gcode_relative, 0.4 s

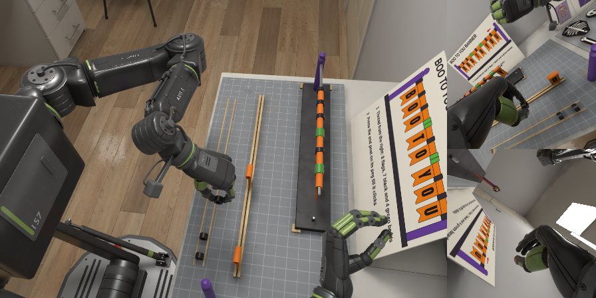R 733 7 241, 83 55 12, -56 79 27, 6, tips 15 36 124, 21 58 125, 4 58 125, -13 58 122, -28 60 109. L 432 89 128, 0 0 -100, -100 -1 0, 5, tips 15 -33 124, 16 -61 125, 7 -45 63, -10 -42 56, -21 -41 51. Base. Camera 561 -283 844, -16 57 -81, 98 17 -7

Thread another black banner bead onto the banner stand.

T1 G91 G1 X0.0 Y0.0 Z0.0 A0.0 B0.0 C0.0 S6.5
T2 G91 G1 X75.7 Y1.6 Z5.7 A0.0 B0.0 C0.0 S0.0
